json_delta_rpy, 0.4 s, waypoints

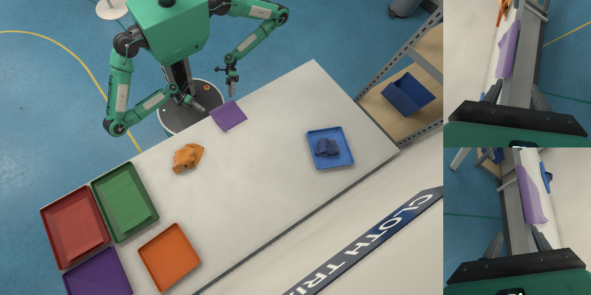R 349 -42 764, 78 47 -41, 46 0 89, 62. L 349 167 766, 82 -48 -32, -36 0 -93, 62. Base. Camera 1021 -304 2015, -31 18 -94, 53 85 -1

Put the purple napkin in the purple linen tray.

{"right": {"position": {"x": 13.8, "y": 11.0, "z": 6.3}, "rotation": {"roll": 0.1, "pitch": -11.5, "yaw": 0.0}, "grip": 0.66}, "left": {"position": {"x": 22.6, "y": -16.5, "z": 6.8}, "rotation": {"roll": 0.1, "pitch": -5.0, "yaw": 0.0}, "grip": 0.64}, "base": {"forward": 0.0, "left": 0.1, "turn_left": 0.0}}
